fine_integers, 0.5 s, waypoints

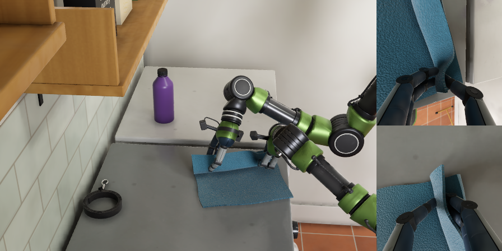R 637 -149 38, 37 6 -93, 16 -99 0, 0, tips 0 -10 147, 12 7 148, -12 7 148. L 481 -191 39, 29 -44 -85, -8 -90 44, 0, tips 0 6 143, 12 -9 145, -12 -10 145. Camera 545 1277 970, 10 -87 -49, -99 -11 -1
63720,-14882,3766,-30441,-2475,-5844,0,0,-1038,14663,1152,654,14789,-1152,691,14802,48103,-19081,3889,26489,-214,4205,0,0,643,14295,1152,-893,14495,-1152,-979,14543

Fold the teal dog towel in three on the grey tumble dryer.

64614,-17921,5967,-29132,-2662,-5417,0,0,669,13913,1152,-616,14215,-1151,-634,14206,48904,-21926,6065,26407,-155,3477,0,0,-76,13970,1151,-257,14229,-1151,-225,14243
